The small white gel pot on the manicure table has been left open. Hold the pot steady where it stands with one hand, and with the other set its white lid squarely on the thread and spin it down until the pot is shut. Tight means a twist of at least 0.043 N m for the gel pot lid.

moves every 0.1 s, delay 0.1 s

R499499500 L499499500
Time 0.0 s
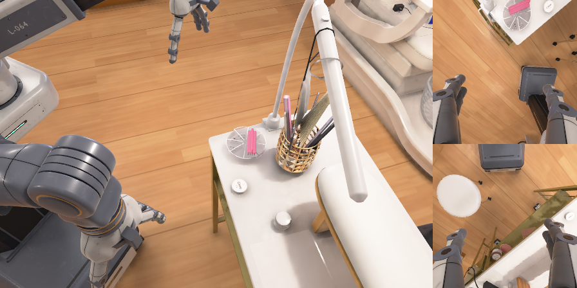C554 R463631286500600499548500588126t500425646i512574647m488574647e439577292 L484624418499600500452500412126t500575645i512426647m488426647e461571413

R499500500 L499500500
R499505500e500506500 L499505500e500506500
R499511500e500512500 L499511500e500512500
R499517500e500518500 L499517500e499518500
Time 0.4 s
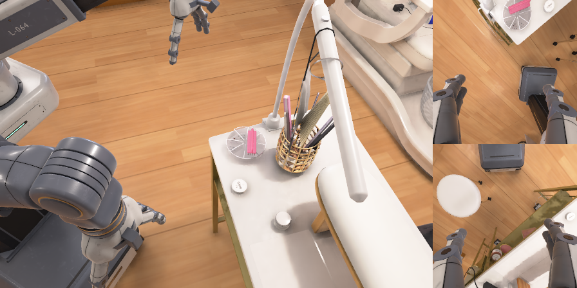C554 R463632286500600499548500588126t500425646i512574647m488574647e439578292 L484626418499600500452500413126t500575645i512426647m488426647e461572413

R499522500e500523500 L499521500e499522500
R499527500e499528500 L499526500e499527500
R499526500e500527500 L499526500e499527500
R499524500e500525500 L499524500e499526500
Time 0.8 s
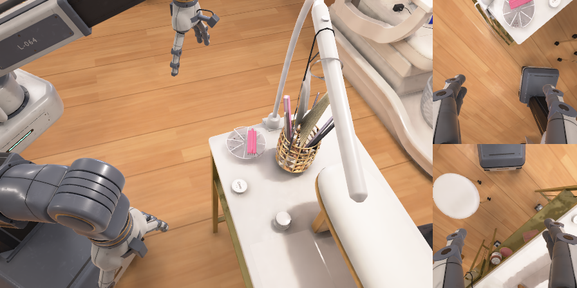C554 R463643286500600499548500588126t500425646i512574647m488574647e439587292 L484636418499600500452500412126t500575645i512426647m488426647e461581413

R499522500e500523500 L499522499e499523500
R499521500e500523500 L499521499e499523500
R499521499e499522500 L499521500e499523500
R499523499e499524500 L498522500e499524500
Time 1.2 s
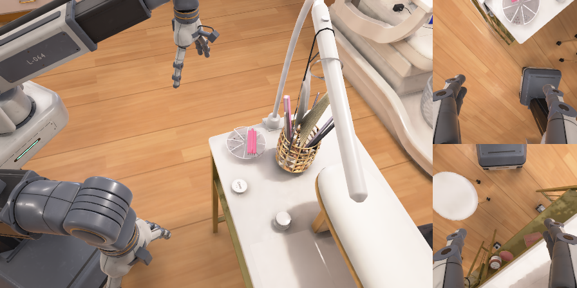C554 R463652286500600499548500588126t500425646i512574647m488574647e439597292 L484646418499600500452500412126t500575645i512426647m488426647e461591413

R499522500e499524500 L499522500e499524500
R499523500e499524500 L499523500e500524500
R499522500e499524500 L499523500e500524500
R499524500e499525500 L499523500e499525500
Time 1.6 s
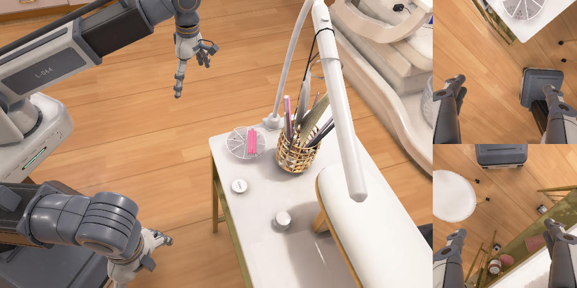C554 R463662286500600499548500588126t500425646i512574647m488574647e439607292 L484656418499600500452500413126t500575645i512426647m488426647e461601413

R499522500e499524500 L499522500e500524500
R499522500e499524500 L499522500e500524500
R499520500e499522500 L499520500e500522500
R499516500e500518500 L499516500e500518500
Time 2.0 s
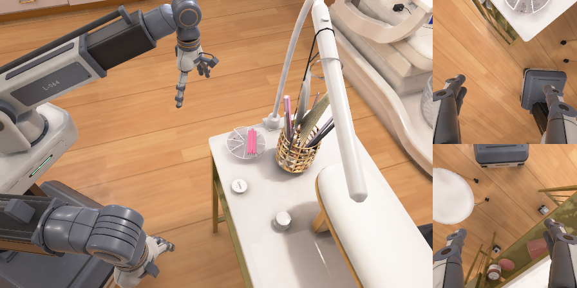C554 R463672286500600499548500588126t500425646i512574647m488574647e439617291 L484665418499600500452500412126t500575645i512426647m488426647e461611413

R499509500 L499509499
R499503500
hold
L499500500
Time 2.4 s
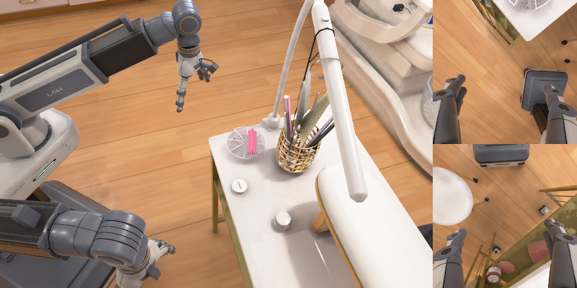C554 R463675286500600499548500588126t500425646i512574647m488574647e439621292 L484669418499600500452500412126t500575645i512426647m488426647e461615413

hold
hold
R502500501502502499500t500505500i500495500m500495500 L501500493499502498500t500495500i500505500m500505500
R505501502504505499500t500512500i500488500m500488500 L503501484497503495500t500488500i500512500m500512500
R510500505507509499500 L507501470495506492500t500488500i500512500m500512500
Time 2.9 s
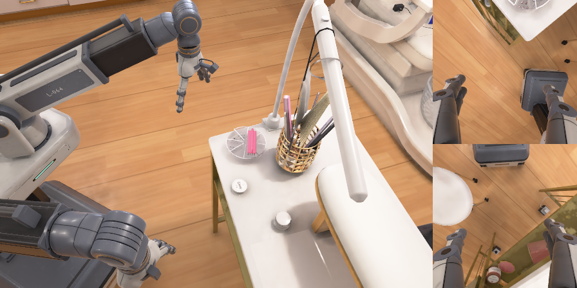C554 R464676287501600500549499587126t500426646i512573647m488573647e439622291 L484669417500600500451500413126t500574646i512427647m488427647e461616413

R514499507510512498500t500510499i500490499m500490499 L510499459493509489500t500490500i500511500m500511500
R517498508511515498500t500507499i500489499m500489499 L513498451492511487500t500493500i500511500m500511500
R518497509512516498500t500506500i500489500m500489500 L515499449491511486500t500494500i500511500m500511500
R519497510513516497500t500506500i500488500m500488500 L516500448491511485500t500495500i500511500m500511500
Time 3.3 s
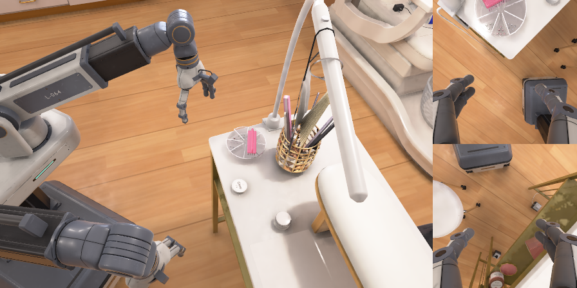C554 R469676289504599512562488578101t500440645i512558647m488558647e443622287 L488670402513599490441500419101t500560646i512442647m488442647e457617405

R519498510513516497500t500506500i500487500m500487500 L517501448491511485500t500494500i500511500m500511500
R518498509513516497500t500507500i500488500m500488500 L518502449491512485500t500493500i500511500m500511500
R518498509512516497500t500508500i500495500m500495500 L520503450490512485500t500492500i500511500m500511500
R518498510512516497500t500509500i500496500m500496500 L521504451490512485500t500491500i500505500m500505500
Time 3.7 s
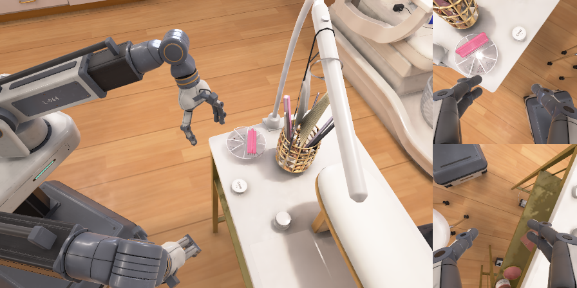C554 R478675294512595528577473558080t500447645i512543646m488543646e447623283 L496670380529592475429503429081t500553646i512455647m488455647e454621395

R518499511513516497500t500509500 L523507453491511485500t500491500i500505500m500505500
R518499510513516497500t500499500 L526510457491511486500t500491500i500504500m500504500
R518499509513516497500t500507500i500491499m500491499 L528512462491510487500t500492500
R518499509513516498500t500501500i500499500m500499500 L526513473493508489500t500499499i500505499m500505499
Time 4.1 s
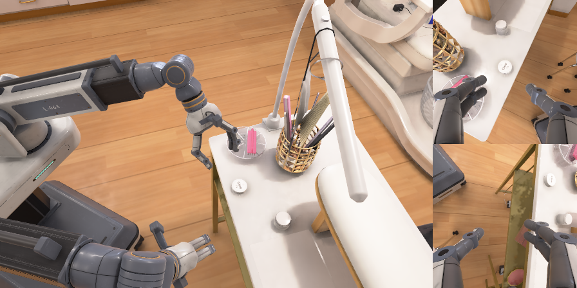C554 R486675298523589540586462534067t500456646i512540646m488540646e448627280 L505673360541581458420510441064t500543646i512462647m488462647e456629387

R518499510513516498500t500510500i500494500m500494500 L521513484495506491500t500492499i500509499m500509499
R518499510512516497500t500502500i500503501m500503501 L514510493496504493500t500498500i500501500m500501500
R518500510512516497500 L508505497497503496500t500498500i500497500m500497500
R517500510512516497500 L503502500
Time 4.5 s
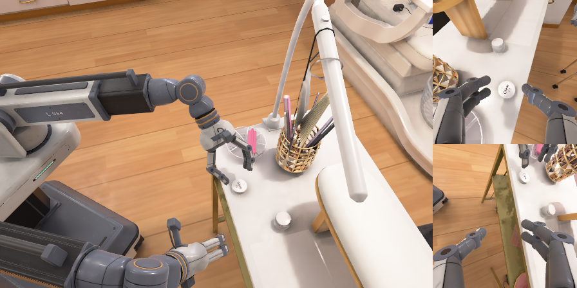C554 R494675302536580548589456507057t500461646i512535646m488535646e448631279 L515679352546572448416515447050t500536645i512469646m488469646e461638385

R518501511513516497500i500502500m500502500 Li500497500m500497500
R518500511513516497500
R518501510512516497500 L499498500
R518502510512516497500
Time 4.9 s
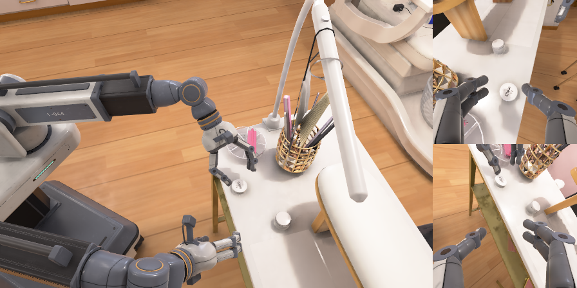C554 R502676306550569552586454479062t500460646i512539647m488539647e448637281 L515680352546571446416516448056t500537646i512464646m488464646e462639386

R518502510512516497500
R517502510513516497500
R517503510512516497500
R518504510512516497500
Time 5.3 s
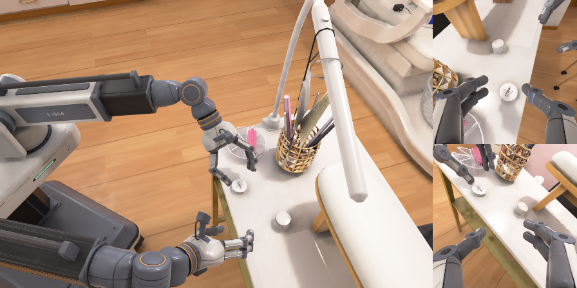C554 R511677310564558550577457452062t500460646i512539647m488539647e447644286 L516679352546571446416516448056t500537645i512464646m488464646e462639386

R518504511512516497500
R518505510513516497500
R517506510513516497500
R517508509512516498500
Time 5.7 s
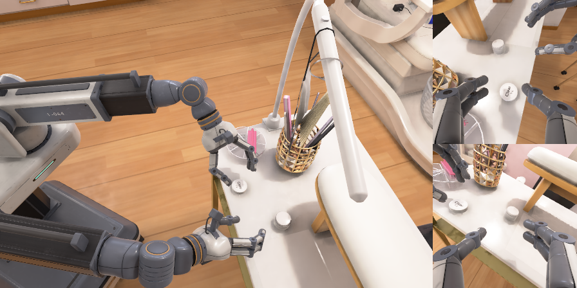C554 R519678314577547544562464430062t500460646i512539647m488539647e447651292 L516679352546571446416516448056t500537645i512464646m488464646e462639386

R516508508512516498500
R515508508511515498500
R512508506509513497500
R508506504506509498500
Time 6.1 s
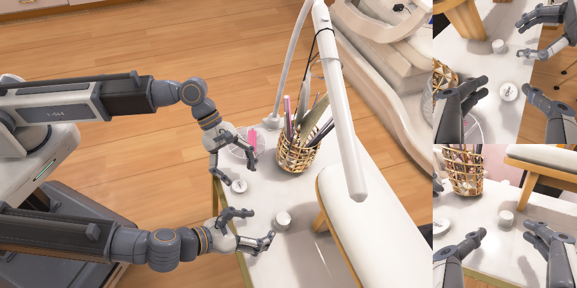C554 R526682317586538533544477413062t500460646i512539647m488539647e448659300 L516679352546571446416516448056t500537645i512464646m488464646e462639386

R505503502504506499500
R502501501
hold
hold
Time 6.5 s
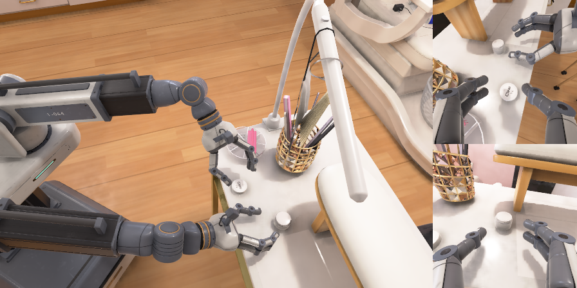C554 R529684318590535527535482408062t500460646i512539647m488539647e449662304 L516679352546571446416516448056t500537645i512464646m488464646e462639386

R499498500
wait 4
R498497500 L499497500
L498497500
hold
R499498500
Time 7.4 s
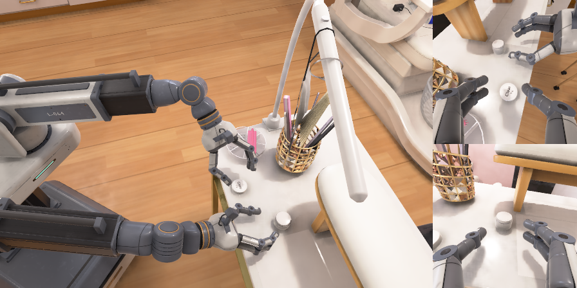C554 R529684318590535527535482408062t500460646i512539647m488539647e449662304 L515679352546571446416516448056t500537645i512464646m488464646e462638386

hold
L499499499
L500504497
L501510495
L501518494
L500523495
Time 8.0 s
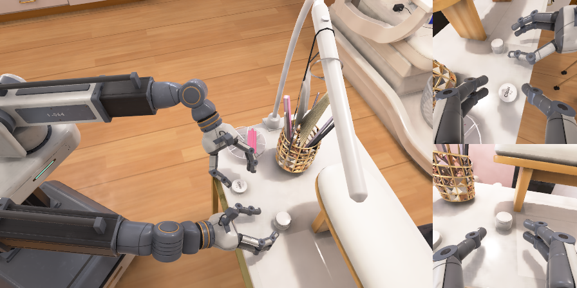C554 R529684318590535527535482408062t500460646i512539647m488539647e449662304 L516681351546571446416516448056t500537645i512464646m488464646e462640385

L499520498
L499513500
L499506500
L499502500
